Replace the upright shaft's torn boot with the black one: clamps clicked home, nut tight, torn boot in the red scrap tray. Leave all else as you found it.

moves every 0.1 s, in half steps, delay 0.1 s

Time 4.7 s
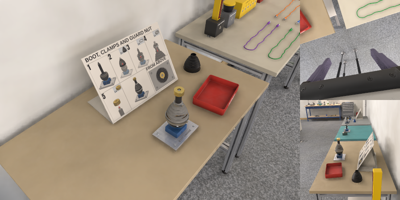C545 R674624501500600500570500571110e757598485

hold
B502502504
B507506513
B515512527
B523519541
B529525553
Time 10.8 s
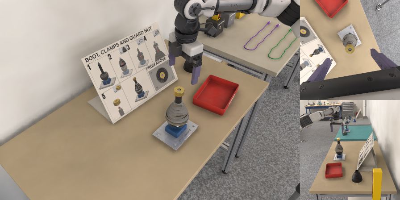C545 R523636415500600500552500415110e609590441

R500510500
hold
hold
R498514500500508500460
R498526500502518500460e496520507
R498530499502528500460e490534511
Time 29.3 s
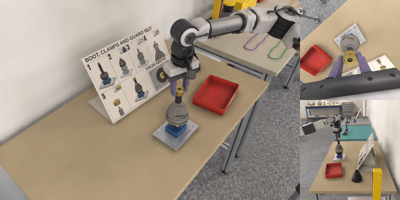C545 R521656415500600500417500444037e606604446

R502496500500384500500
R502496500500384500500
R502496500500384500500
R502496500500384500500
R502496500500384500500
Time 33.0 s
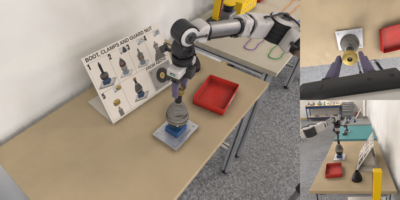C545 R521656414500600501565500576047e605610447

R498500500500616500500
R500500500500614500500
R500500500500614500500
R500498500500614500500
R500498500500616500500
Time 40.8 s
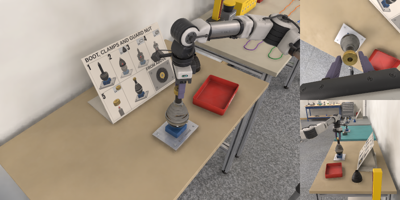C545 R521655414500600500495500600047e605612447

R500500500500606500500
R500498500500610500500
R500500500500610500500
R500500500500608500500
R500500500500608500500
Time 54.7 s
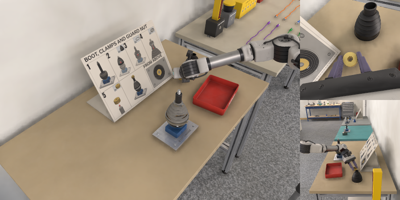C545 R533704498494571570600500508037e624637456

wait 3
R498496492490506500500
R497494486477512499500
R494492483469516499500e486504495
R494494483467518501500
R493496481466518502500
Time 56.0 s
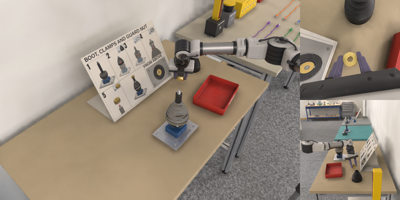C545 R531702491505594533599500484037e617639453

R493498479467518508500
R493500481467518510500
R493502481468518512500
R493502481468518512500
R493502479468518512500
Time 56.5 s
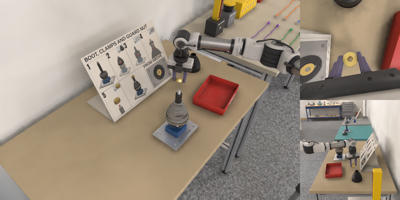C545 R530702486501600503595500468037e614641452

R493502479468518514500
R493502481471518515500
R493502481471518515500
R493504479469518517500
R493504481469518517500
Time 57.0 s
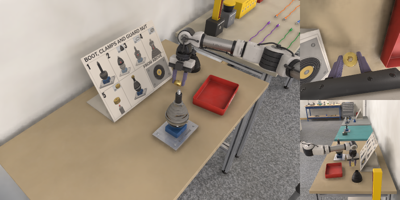C545 R528703481487596476588500453037e615646451

R493504481472518519500
R493504481472518519500
R493506479472518521500
R492508481472518521500
R492510481476518520500
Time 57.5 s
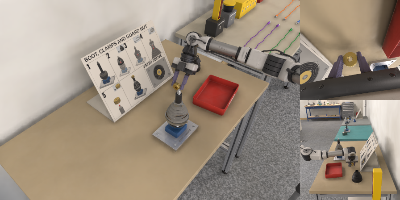C545 R526704476466583456579500439037e621655451

R494512485480516519500
R498516490487508513500
R499518496
R498512499
hold
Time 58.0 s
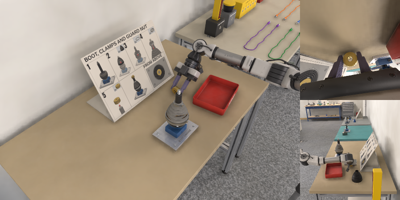C545 R525708473451570448573500431037e626664449

hold
R500504498
R500500498500502500514
R500500498500500500511
hold
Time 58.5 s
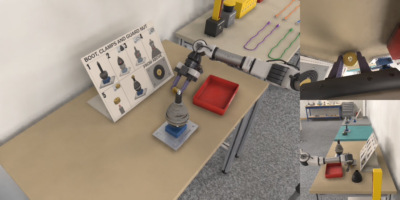C545 R525708473451570449572500431037e627664449

hold
hold
hold
hold
hold
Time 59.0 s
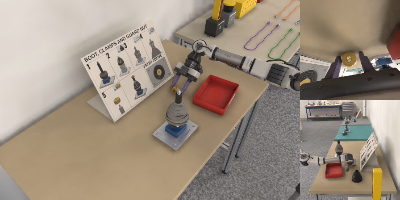C545 R525708473451570448573500431048e626664449

hold
R500498502508502492500
R500498502517502484500
R500496500524500478500
R502496500527500473500e489474507
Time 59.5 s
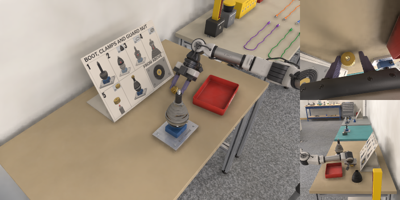C545 R525708473456578455572500431048e627662450

R502496500527500473500
R500498500527500473500
R500500500527500473500
R500498500527500473500
R500498500527500473500
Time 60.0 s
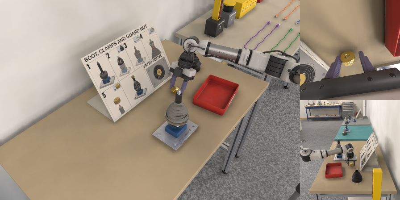C545 R525707473477594476572500431048e623655451

R500498500527500473500
R500500498527500473500
R500500500529500473500
R500500498529498473500
R500498500527500473500
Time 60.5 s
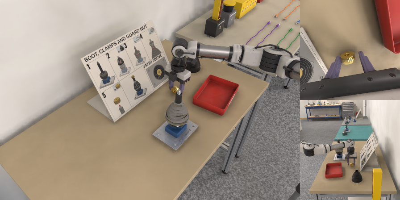C545 R525707473500600500572500431048e614646451

R500498500527500475500
R500500500527500475500
R500500500527500473500
R500502498527500473500
R500500498529500473500
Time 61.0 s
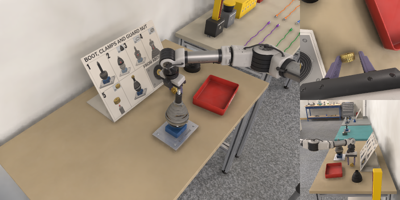C545 R525707473523594524572500431048e602641446

R500502500529500473500
R500502500527500473500
R500502498527500475500
R500500498526500478500
R500502500520500481500
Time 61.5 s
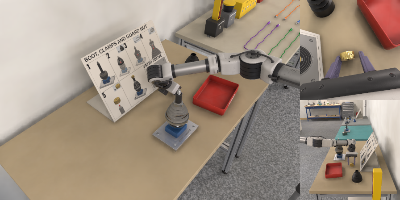C545 R525707472543578546572500431048e588640436

R500502500511500487500
hold
hold
hold
hold
R499502506
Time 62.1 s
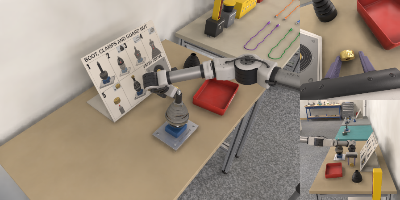C545 R525708472549571551572500431048e583642431

R498502509500500500460
R497502507500500500460
R499500502500500500460
R500500500500500500460
hold
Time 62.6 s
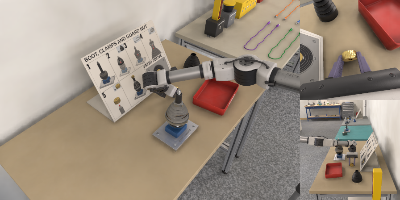C545 R525708474549571551572500431036e582642430

hold
R500498500
R500492500
R500486500
R500486500
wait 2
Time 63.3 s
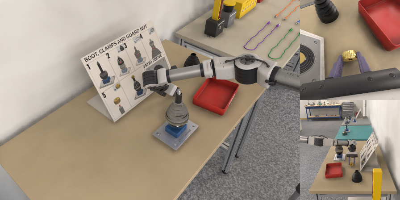C545 R525706474549571551572500431036e583641431

hold
R497498497494498508500
R494496491485496516500
R493494487476496522500
R492496483473496525500
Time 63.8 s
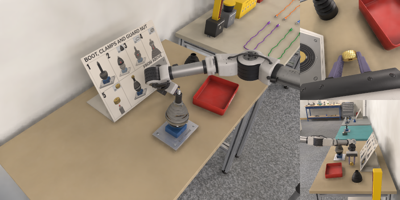C545 R524706472543577547574500432036e586640434

R490498484473496525500
R490498482473494525500
R492500481471494525500
R492500483471496525500e546514528
R490500484471496523500e542520521
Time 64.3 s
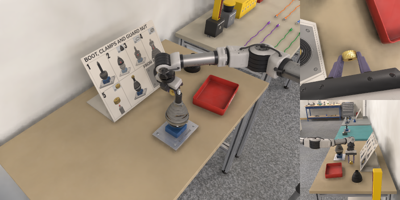C545 R522705468521594526577500436036e598639443

R490500482471494523500
R490500482471494523500
R490498484472496523500
R492500483471496523500
R492500483471494523500
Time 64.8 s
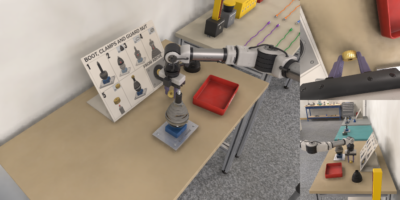C545 R519705463501600501579500439036e607644448

R492500483471494523500
R490500484470496521500
R490502484470496521500
R492502483470496521500
R492500483470494521500
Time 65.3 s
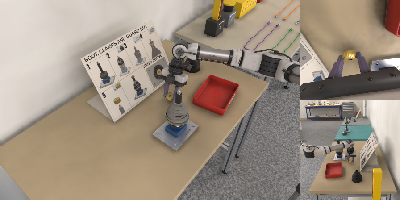C545 R517705459481595474582500443036e614651449

R492502483468494522500
R492504483468496522500
R492506483470496521500
R492506485472496519500
R493508487475496516500
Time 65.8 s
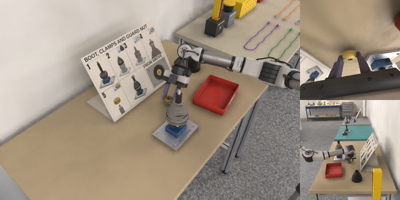C545 R515706455467579448584500446036e617660448

R494512491484496510500
R497516495493498504500
hold
hold
R502502501500500500500
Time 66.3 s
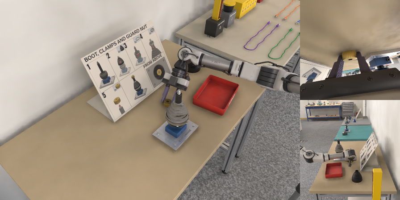C545 R513708453463571440585500448036e615663445

R502500500500500500520
hold
R500500500
hold
hold
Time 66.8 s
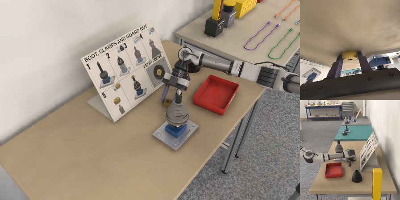C545 R514708453463571440585500448049e615664445

hold
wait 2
R510478516502498500500
R522456532504492499500
R529428534507482496500
R528412524511472493503
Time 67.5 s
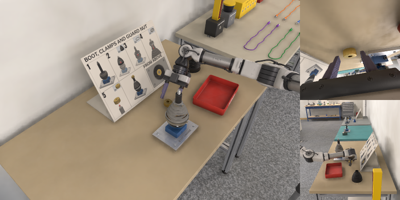C545 R516704456465572440586501450056e615661447

R524406513515466492500
R519412504517464494500
R514418497517464494495
R513422493518464496500
R509428488516464496500
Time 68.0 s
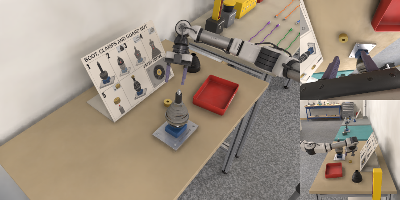C545 R522682460485581443597501476059e609643449

R509432486516464498506e479438497
R506434482518464498500e485428497
R506436480518464500500e493424497
R505438476517464502500e493424496
R502440475517464502500e496426491
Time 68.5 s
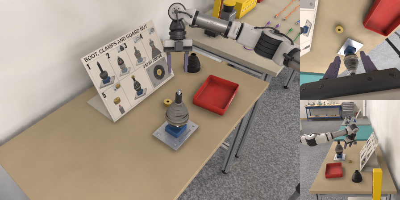C545 R524664456504589455600500509055e604626448

R501442471517464504500e498424490
R500444467515464505500e503422487
R502448465515466505500e507430486
R499450459516466507500
R497456453514464509500
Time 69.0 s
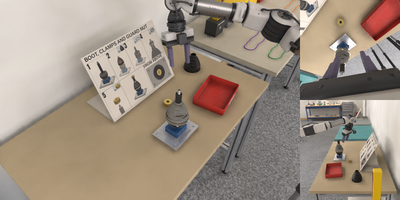C545 R524649448513595471592500540055e605606445

R496462448514464509500
R495468442514464509500
R495476433513466511500
R493492428511466512500
R492508424511464512500
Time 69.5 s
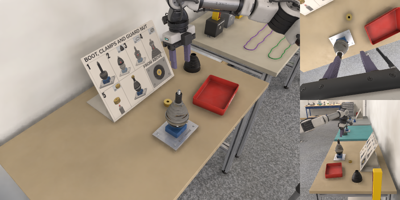C545 R523640434510599488574500567055e607598443

R490534422511464512500
R491558428509466512500e496528509
R494580450507474511500
R496590476504484507500
R498588492501492504500
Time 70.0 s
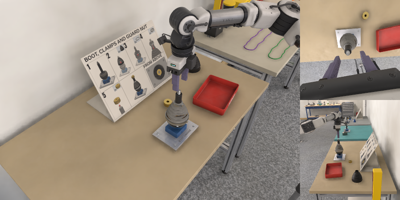C545 R522651416502600499551500586055e606602445

R500580498
R500564500
R500546500
R500524500
hold
